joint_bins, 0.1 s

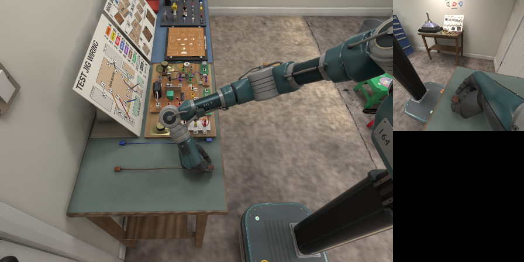R joints 34 29 -39 61 -92 100 116, 419 -156 804, -60 0 -80, 0 100 0, 12, tips 15 28 125, 15 65 125, 7 44 74, -10 40 66, -21 39 60. Torso joints 777. Base. Camera 482 216 1550, -3 -57 -82, -100 2 1

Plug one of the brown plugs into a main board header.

128 128 128 127 128 128 127 29 128 128 128 128 128 128 128 128 128 128 128 128 128 128 128 128 128 128 128
